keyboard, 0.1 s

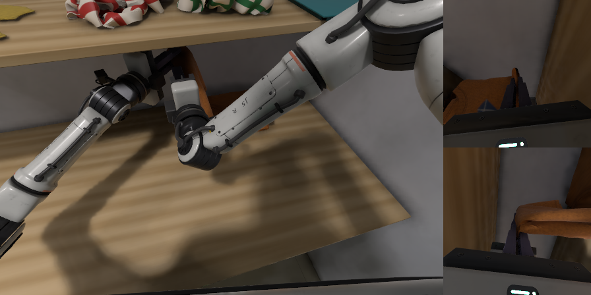R -112 262 448, -29 0 96, -1 100 0, 6. L -133 263 558, 40 1 92, 0 -100 1, 7. Base. Head -3 52. Camera 1295, 0 78 62, 100 0 0

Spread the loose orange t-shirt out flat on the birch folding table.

R> x1 L> x1
